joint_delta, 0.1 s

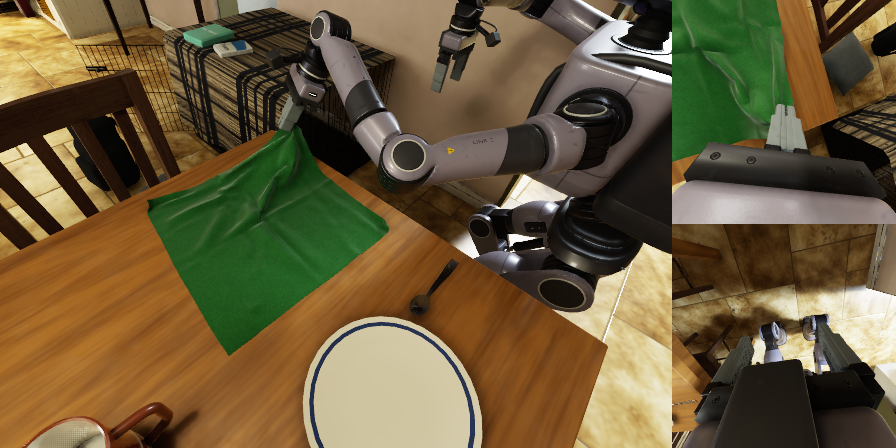R joints 103 6 -85 86 103 -97 81, 403 18 889, 0 0 -100, 0 -100 0, 94. L joints 72 52 -46 81 -133 105 74, 550 472 875, 29 34 -90, 87 -49 10, 2. Torso joints 207. Camera 40 888 1278, 42 -51 -75, -73 -68 6

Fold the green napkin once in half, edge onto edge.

R499500499501499501500500 L519565490593556533626502 T501
